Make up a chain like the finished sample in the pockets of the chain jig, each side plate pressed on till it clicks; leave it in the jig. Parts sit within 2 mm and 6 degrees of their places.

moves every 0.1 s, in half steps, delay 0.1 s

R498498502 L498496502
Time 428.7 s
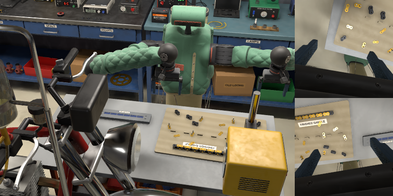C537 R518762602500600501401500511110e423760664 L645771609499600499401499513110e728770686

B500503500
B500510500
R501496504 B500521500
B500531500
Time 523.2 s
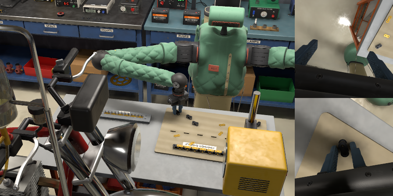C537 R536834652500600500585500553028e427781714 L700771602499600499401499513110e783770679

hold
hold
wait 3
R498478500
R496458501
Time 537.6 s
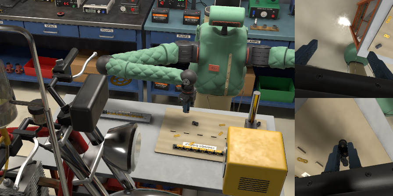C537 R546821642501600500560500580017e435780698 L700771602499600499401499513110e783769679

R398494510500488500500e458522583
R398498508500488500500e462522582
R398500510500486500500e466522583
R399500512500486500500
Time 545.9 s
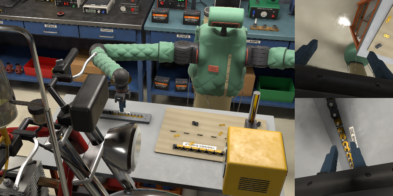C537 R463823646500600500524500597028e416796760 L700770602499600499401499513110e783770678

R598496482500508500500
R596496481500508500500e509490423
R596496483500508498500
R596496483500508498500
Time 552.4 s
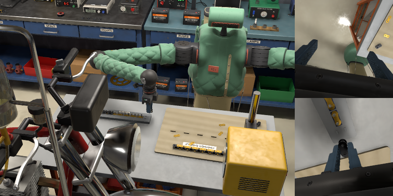C537 R497820639501600500531500595017e419794737 L700770602499600499401499513110e783771679

R402496521500492502500
R402498521500492502500
R405498523500490500500
R407500523500490500500
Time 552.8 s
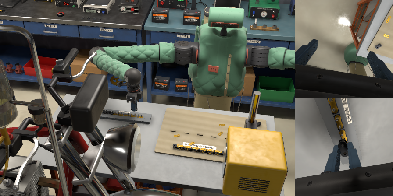C537 R474820644501600501524499597017e416796752 L700770602499600499401499513110e783771678

R416510519
R427520515500494502500
R449522511
R467518508
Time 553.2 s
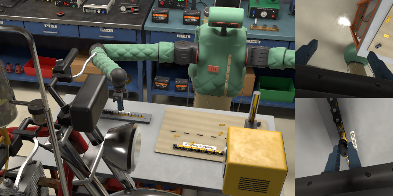C537 R456823648501600501518499598017e416797764 L700770602499600499401499513110e783771678

R485510505
R496500503498500500500
R502496502
hold
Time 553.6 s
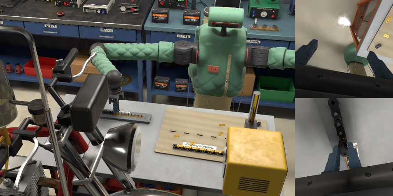C537 R451826648500600500517499598017e416797767 L699770602499600499401499513110e783771678

hold
hold
R504496501
R506496501
hold
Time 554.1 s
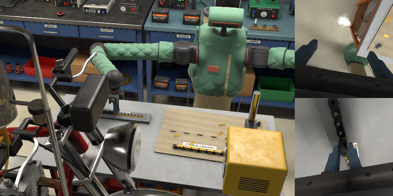C537 R451826648501600500517500598017e416797767 L699770602499600499401499513110e783771678

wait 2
R500498502
R500500502
R500500502
R500500502
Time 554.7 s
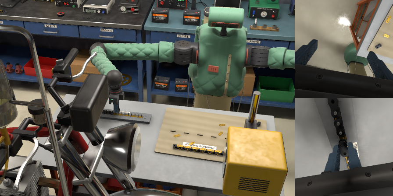C537 R451826648501600500517500598017e416797767 L699770602499600499401499513110e783771678

R500500502
hold
hold
hold
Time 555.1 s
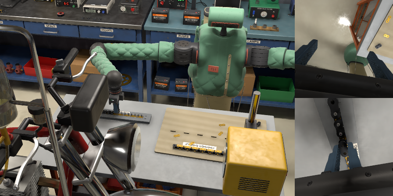C537 R451827648501600500517500598017e416797767 L699770602499600499401499513110e783771678

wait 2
R503498504
hold
R502498502
R502500500
hold
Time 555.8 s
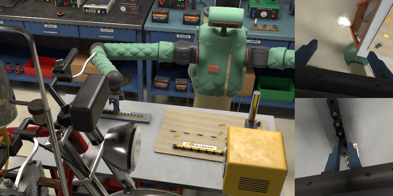C537 R451827648501600500517500598017e416797767 L699770602499600499401499513110e783771678

R502500502
R503500504
R503502504
R502502502
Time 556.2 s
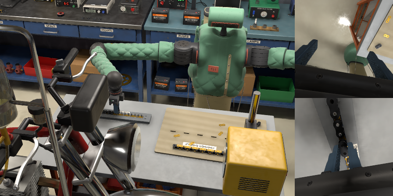C537 R451828648500600500517500598017e416797767 L699770602499600499401499513110e783771678

R502504502
R500504502
R500504502
R502502502
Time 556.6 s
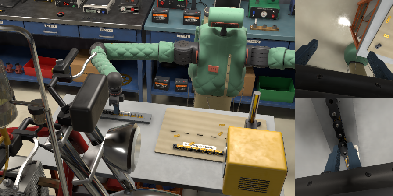C537 R451830648501600500517500598017e416798768 L699770602499600499401499513110e783771678

R502502502
R502502502
R502504502
R502502502
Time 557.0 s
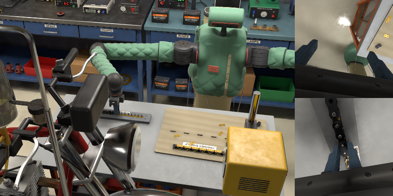C537 R451831648501600500517500598017e416798768 L699770602499600499401499513110e783771678

R500500502
R500500502
hold
R502498502
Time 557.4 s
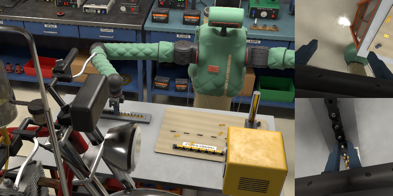C537 R451832648501600500517500598017e416798768 L699770602499600499401499513110e783771678

hold
R502498502
hold
hold
R502498502500500500515
R502498502500500500511
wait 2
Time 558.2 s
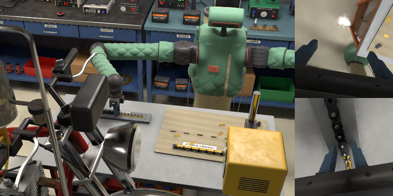C537 R451832648500600500517500598032e416798768 L699770602499600499401499513110e783771678

hold
hold
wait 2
R502476502
R506456499
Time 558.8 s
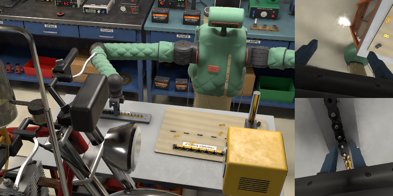C537 R451832648500600500517500598028e416798768 L699770602499600499401499513110e783771678

R534448488500508500500
R567458476500516500500e503490435
R589474466500518500500e504488422
R597486462500518500500e505488416
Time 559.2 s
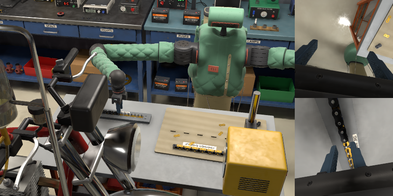C537 R456825647501600500521500598028e416797762 L699770602499600499401499513110e783770678

R597496464500518500500
R597496464500518500500
R595496465500518500500
R595496465500518500500
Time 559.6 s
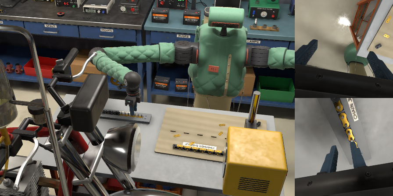C537 R475823639500600500534500594028e417795745 L700770602499600499401499513110e783770678

R597498464500516500500e522490405
R595498465500516498500
R597496464500518498500
R597496464500518500500
